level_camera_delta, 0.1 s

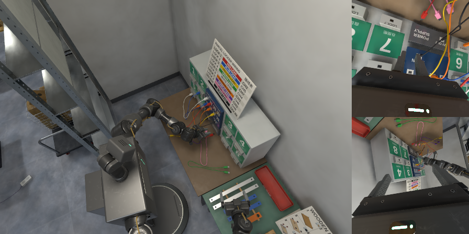R 180 1244 222, -3 57 82, -100 0 -4, 110. L 85 1441 692, 67 63 38, -50 1 86, 25. Base. Camera 1643, -9 86 49, 100 10 0

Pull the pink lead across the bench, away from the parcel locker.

R500500500 L494541490498481504500 B500500500
